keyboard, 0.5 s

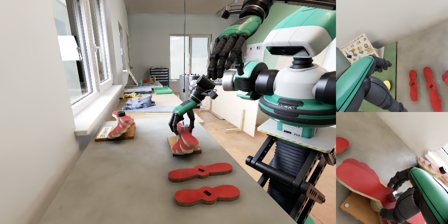R 56 284 657, -1 100 2, -97 -1 -25, 48, tips 16 11 125, 24 74 126, 6 75 126, -10 43 56, -22 42 51. L 155 30 443, 0 100 0, 84 0 55, 96, tips 15 12 123, 21 -106 124, 4 -106 125, -13 -107 122, -28 -104 102. Base. Camera 362, -1 29 96, 100 2 0

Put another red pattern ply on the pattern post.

R> z23 thumb -1 -8 0 index 0 15 0 middle 0 14 0 ring 0 -3 8 little 1 -2 7
